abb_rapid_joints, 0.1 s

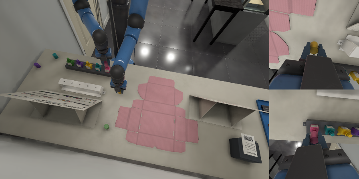R joints -38 6 94 0 -100 23, 390 31 129, 0 1 -100, 26 -97 -1, 28. L joints -7 20 63 0 -83 7, 546 160 63, 0 1 -100, 0 -100 -1, 28. Torso joints 845. Base. Camera 892 282 827, -44 -3 -90, -18 98 6
T_ROB_R: MoveAbsJ [-38.4,6.2,94.0,0.2,-100.0,23.3], vmax, fine, tool0;
T_ROB_R: g_MoveTo 28.2;
T_ROB_L: MoveAbsJ [-6.9,20.1,63.1,-0.3,-83.3,7.0], vmax, fine, tool0;
T_ROB_L: g_MoveTo 28.1;
Set_torso [845.0];
Set_base [0.0,0.0,0.0];

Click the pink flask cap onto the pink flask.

T_ROB_R: MoveAbsJ [-38.3,6.1,92.6,0.2,-98.5,23.2], vmax, fine, tool0;
T_ROB_R: g_MoveTo 19.0;
T_ROB_L: g_MoveTo 19.2;
Set_base [0.0,0.1,0.0];
